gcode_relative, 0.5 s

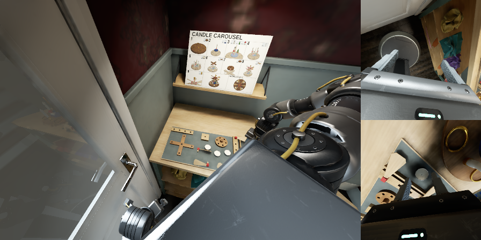R 183 -649 61, 0 0 -100, -100 -7 0, 52. L 253 -19 60, 13 -22 -97, 7 -97 23, 110. Base. Head -38 47. Camera 113 -50 749, 54 -42 -73, -62 -79 0

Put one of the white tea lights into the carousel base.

T1 G91 G1 X-2.1 Y-0.6 Z-24.9
